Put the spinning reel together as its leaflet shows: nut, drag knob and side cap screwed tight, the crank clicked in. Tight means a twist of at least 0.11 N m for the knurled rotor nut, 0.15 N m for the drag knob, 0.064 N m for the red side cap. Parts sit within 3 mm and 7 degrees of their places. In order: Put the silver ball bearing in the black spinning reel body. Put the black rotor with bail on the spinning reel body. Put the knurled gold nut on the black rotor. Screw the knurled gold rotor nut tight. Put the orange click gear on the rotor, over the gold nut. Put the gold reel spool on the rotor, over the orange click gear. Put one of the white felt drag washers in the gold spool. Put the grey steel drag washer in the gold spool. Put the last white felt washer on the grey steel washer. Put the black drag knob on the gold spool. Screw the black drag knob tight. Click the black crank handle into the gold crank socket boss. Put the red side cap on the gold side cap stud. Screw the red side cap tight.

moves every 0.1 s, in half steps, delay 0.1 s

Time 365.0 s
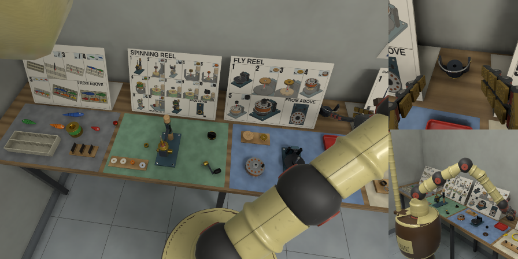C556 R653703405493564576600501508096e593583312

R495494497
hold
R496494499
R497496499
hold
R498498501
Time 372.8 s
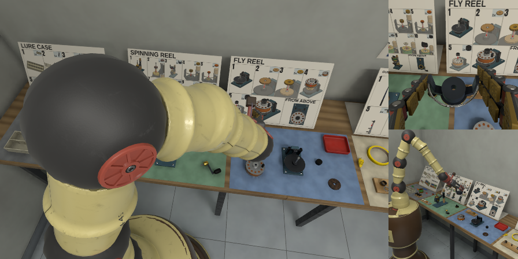C556 R531664373503564577600499496083e479538279

B506573499
B506571499
B506567500
B506563500
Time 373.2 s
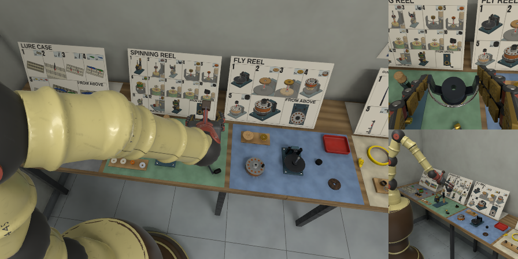C556 R501664370504564577600499496083e449538276

B505559500
B505553500
B504546500
B503539500
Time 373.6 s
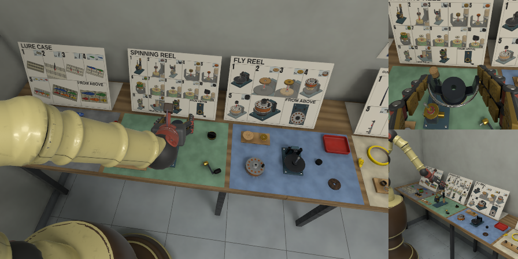C556 R477664368504564577600499496083e424538274

B503532500
B502524500
B501515500
B501507500
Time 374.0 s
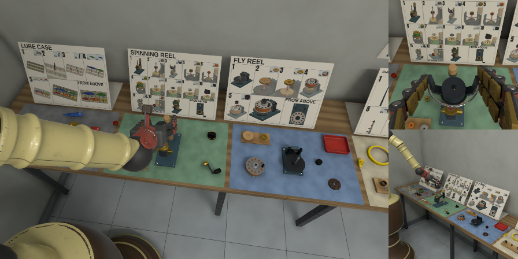C556 R465664367504564577600499496083e410538273

hold
hold
hold
hold
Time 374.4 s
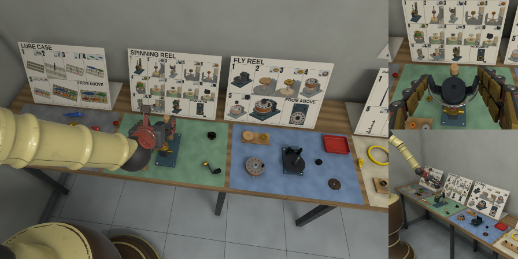C556 R464664367503564577600500496083e408538273

hold
R494500494
R493508490500498500500
R492522488
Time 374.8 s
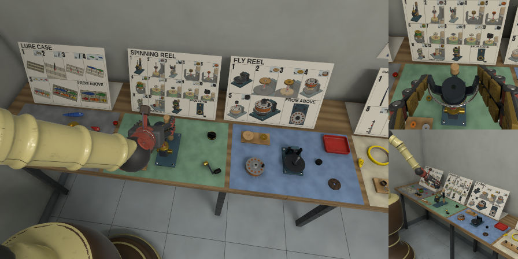C556 R464665366503564577600499496083e408538273

R493536490500498500500
R496546493
R497548497
R499540496
